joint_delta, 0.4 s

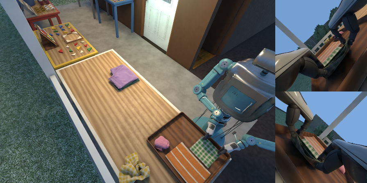R joints 36 11 -66 100 -19 -65 60, 498 43 867, 40 11 -91, 88 24 42, 0, tips 14 32 124, 19 46 124, 5 48 125. L joints 32 50 -59 117 -8 -47 66, 498 175 867, 40 -10 -91, -88 24 -42, 0, tips 16 -36 125, 17 -51 125, 5 -46 125. Torso joints 328. Base. Camera 1223 42 1970, -41 -49 -77, -80 60 4

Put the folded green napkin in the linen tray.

R490501498501494501504499t502516495i501490496m500495497 L486502501500488505508500t501480493i502515494m499504498
